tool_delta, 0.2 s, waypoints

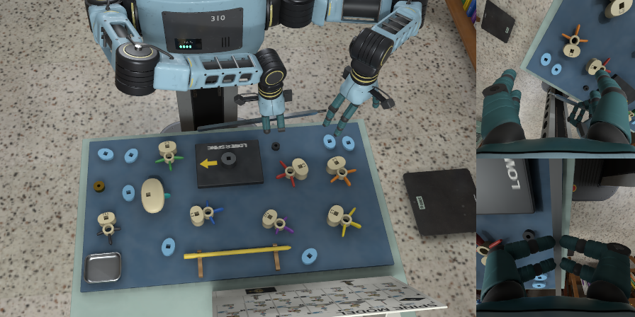R 100 1167 842, 10 100 1, -8 0 100, 4, tips 19 -8 106, 19 12 108, -19 13 107, -19 -7 106. L 281 1040 780, 0 100 0, -77 0 -64, 112, tips 19 66 131, 19 -66 131, -19 -66 131, -19 66 131. Base. Camera 1219, 1 85 53, 100 -1 0

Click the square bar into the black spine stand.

R515499440500462500496t500507495i500485487m500485487r500512490 L500501500500499500500 B500500500
